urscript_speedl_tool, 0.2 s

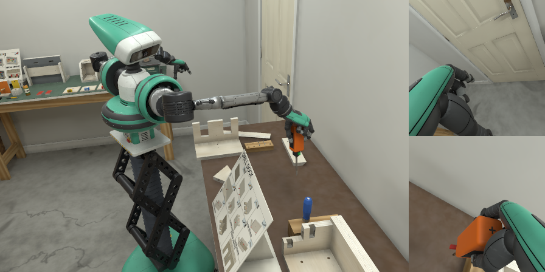R 302 629 1095, 2 100 6, 100 -2 3, 34, tips 2 19 123, 23 66 125, 7 71 126, -10 43 55, -22 42 51. L -181 633 1940, 13 98 11, -75 17 -64, 71, tips 15 12 123, 15 -104 124, 7 -44 74, -10 -40 66, -21 -39 59. Base. Camera 971, -4 48 88, 100 8 0

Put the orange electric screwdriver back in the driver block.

speedl(in_tool([-0.200, 0.090, 0.050, -0.04, 0.04, 0.51]), a=5) # right
rq_move(205) # right
set_thumb([0.000, 0.000, 0.000]) # right
set_index([0.000, 0.000, 0.000]) # right
set_middle([0.000, 0.000, 0.000]) # right
set_ring([0.000, 0.000, 0.000]) # right
set_little([0.000, 0.000, 0.000]) # right
speedl(in_tool([0.000, 0.000, 0.000, 0.00, 0.00, 0.00]), a=5) # left
rq_move(67) # left
set_thumb([0.000, 0.000, 0.000]) # left
set_index([0.000, 0.000, 0.000]) # left
set_middle([0.000, 0.000, 0.000]) # left
set_ring([0.000, 0.000, 0.000]) # left
set_little([0.000, 0.000, 0.000]) # left
set_base([0.000, 0.000, 0.00])
